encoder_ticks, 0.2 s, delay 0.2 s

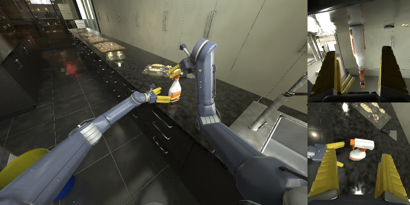R joints 55 14 -6 109 138 151 -64, 718 -273 1201, 72 8 -69, 23 -97 13, 110. L joints 59 6 -64 61 -73 30 -72, 754 -202 1005, 32 -93 -18, 95 33 0, 110. Camera 104 -12 1494, 75 -11 -65, -15 -99 0
2670,2209,1984,3284,3623,3767,1316,110,2716,2115,1315,2745,1221,2393,1231,110

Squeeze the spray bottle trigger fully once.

2671,2209,1983,3284,3622,3768,1316,110,2717,2143,1311,2783,1219,2394,1250,110
